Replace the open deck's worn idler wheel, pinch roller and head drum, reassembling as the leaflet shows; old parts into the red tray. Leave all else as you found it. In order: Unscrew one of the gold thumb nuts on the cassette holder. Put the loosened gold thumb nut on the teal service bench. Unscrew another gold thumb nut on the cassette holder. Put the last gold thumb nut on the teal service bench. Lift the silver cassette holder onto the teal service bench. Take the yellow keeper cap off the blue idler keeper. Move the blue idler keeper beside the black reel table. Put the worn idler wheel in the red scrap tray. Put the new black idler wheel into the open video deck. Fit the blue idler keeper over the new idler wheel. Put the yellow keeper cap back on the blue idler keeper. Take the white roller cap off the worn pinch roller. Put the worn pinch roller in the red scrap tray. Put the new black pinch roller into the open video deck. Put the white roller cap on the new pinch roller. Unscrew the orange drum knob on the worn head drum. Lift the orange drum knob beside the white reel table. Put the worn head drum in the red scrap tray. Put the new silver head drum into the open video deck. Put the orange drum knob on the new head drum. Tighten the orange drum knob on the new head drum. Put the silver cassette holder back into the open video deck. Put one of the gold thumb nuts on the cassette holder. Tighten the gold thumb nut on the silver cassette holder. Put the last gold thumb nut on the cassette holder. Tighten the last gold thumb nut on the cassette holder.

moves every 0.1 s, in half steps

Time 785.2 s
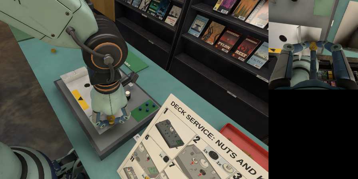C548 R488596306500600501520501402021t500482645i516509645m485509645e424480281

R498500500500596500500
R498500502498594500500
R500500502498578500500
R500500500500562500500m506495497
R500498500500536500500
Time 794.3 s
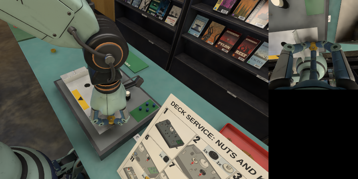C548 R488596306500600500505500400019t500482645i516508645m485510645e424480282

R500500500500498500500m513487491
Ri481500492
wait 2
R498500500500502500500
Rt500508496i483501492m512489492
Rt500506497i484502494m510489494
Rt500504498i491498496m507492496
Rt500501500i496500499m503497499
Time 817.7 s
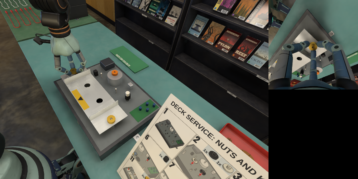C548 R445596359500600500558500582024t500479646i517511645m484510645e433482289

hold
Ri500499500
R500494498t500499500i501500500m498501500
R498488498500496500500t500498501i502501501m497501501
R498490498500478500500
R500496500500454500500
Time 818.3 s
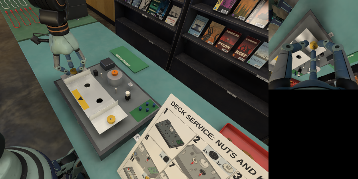C548 R445594358500600500548500588030t500477647i519511646m480511646e432482288

R500500502500430500500i501501501
R500500500500412500500
R500500500500406500500
R500500500500404500500
R500500500500404500500
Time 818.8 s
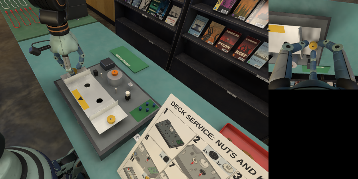C548 R445594358500600500467500594031t500476647i520512647m480511646e432482288

R500500500500404500500
R500500500500404500500
R500500500500404500500
R500500500500406500500
R500500500500404500500
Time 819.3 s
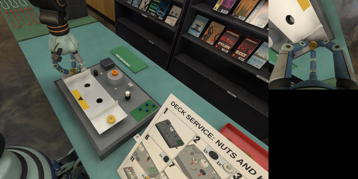C548 R445594358500600500405500532031t500476647i520512647m480511646e432482288

R500500500500404500500
R500500500500406500500
R500500500500418500500
R500500500500436500500
R502506502500464500500
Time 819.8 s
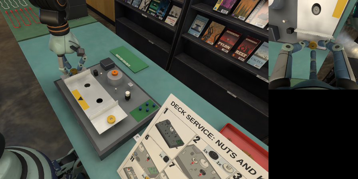C548 R445594358500600500408500460031t500476647i520512647m480511646e432482288

R502514502500486500500
hold
R500504500
Rt500503500i498498500m502499500
Rt500504499i496497498m504498499
Rt500502500i498499500m501499500
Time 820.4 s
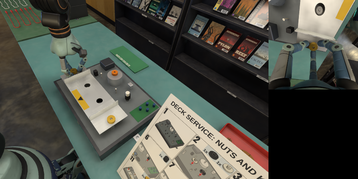C548 R445596359500600500409500458027t500479647i519511646m482511646e433482290

hold
Rt500504501i497499501m503498501
Rt500502500i499499500m501499500
Rt500505498i494496497m506496497
Rt500508496i490494495m509495495
hold
Rt500508497m509495496
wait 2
Ri490494496m509495496
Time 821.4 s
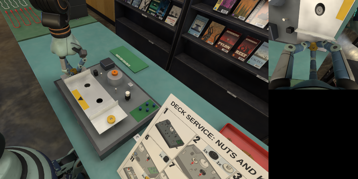C548 R445596359500600500409500458020t500482646i516509646m484509646e433482290

R500500500500502500500t500508496i490494495
R500500500500522500500
R500498500500546500500
R500498500500570500500
R500498500500588498500
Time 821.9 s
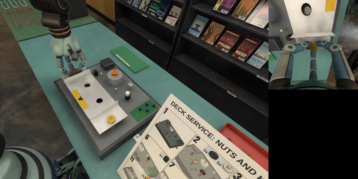C548 R445596359500600500400500497020t500482646i516509646m485509646e433482290

R500498500500594498500
R500498500500598500500
R500498502500596500500i489496495m509493496
R500498502500596500500
R498498500500598500500
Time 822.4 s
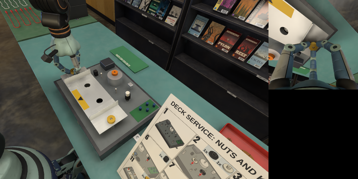C548 R445596358500600499437500577020t500482646i516508646m485509646e433482290

R498498500500594500500
R500498502500594500500
R500498502500596500500
R500498500500596500500
R500498500500594500500
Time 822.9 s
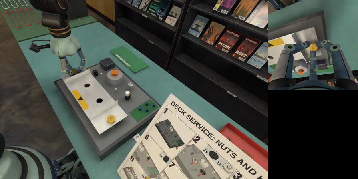C548 R445596358500600500521501598020t500481646i516508646m485508646e433482290

R500498500500582500500
R500498500500566500500
R500498500500538500500
R500498502500512500500
hold
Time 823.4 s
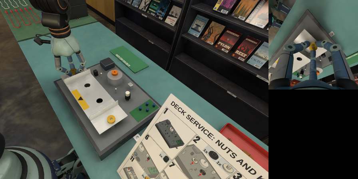C548 R445596358500600500557501582021t500481646i516509646m484508646e433482290

hold
R500498500t500505498i494498497m505496497
Rt500501500i499500500m501500500
Rt500498500i502501500m498501500
Rt500496500i503502500m497502500
Ri503502500m497502500
hold
Rm498502500
Rt500499500i501501500
R500498500i501501500
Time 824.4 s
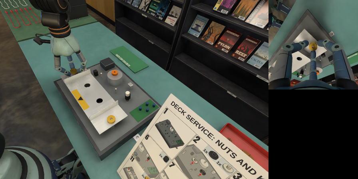C548 R445596358500600500557501582030t500477647i520511647m480512647e433482289

R500490500
R500488500500490500500
R500494500502466500500
R500498500502442500500
R500500500500420500500
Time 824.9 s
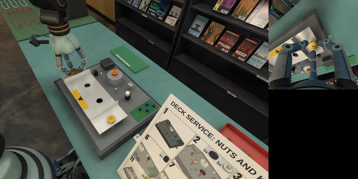C548 R445594358500600500528500596031t500476647i521511647m480512647e432482288

R500500500500408500500
R500500502500406500500
R500500500500404500500
R500500500500404500500
R500500500500404500500
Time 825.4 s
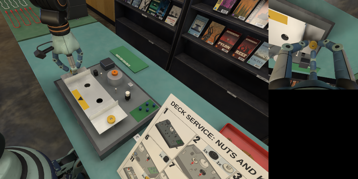C548 R445594359499600500443500582031t500476647i521511647m480512647e432482288

R500500500500404498500
R500500500500404498500
R500500500500402500500
R500500500500404500500
R500500500500404500500
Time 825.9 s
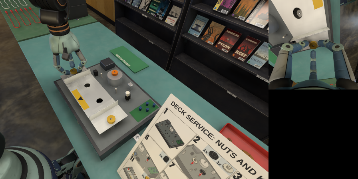C548 R445594359500600500400500505031t500476647i521511647m480512647e432482288

R500500500500410500500
R500500500500428500500
R500504500500450500500
R500510500500474500500
R500512500
